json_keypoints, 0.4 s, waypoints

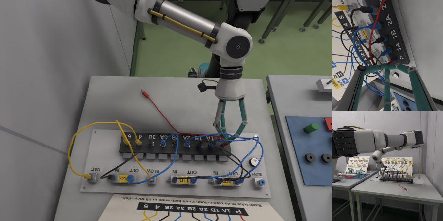R 602 -188 87, 67 4 -75, -44 82 -35, 0, tips 0 -5 200, 1 4 199, -6 1 200. Base. Camera 762 -381 654, -43 0 -90, 3 100 -1
{"arm": {"points": [521.9, -192.3, 176.9, 606.2, -196.1, 91.0, 597.4, -179.7, 83.9], "thumb": [0.0, -4.6, 200.1], "index": [0.8, 4.0, 198.9], "middle": [-5.6, 1.2, 200.1]}, "base": [0.0, 0.0, 0.000]}

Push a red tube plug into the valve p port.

{"arm": {"points": [522.4, -193.7, 168.7, 605.8, -198.1, 82.0, 596.8, -181.2, 74.8], "thumb": [0.0, 5.4, 196.1], "index": [-5.9, -3.3, 195.0], "middle": [7.6, -4.3, 195.2]}, "base": [0.0, 0.1, 0.000]}
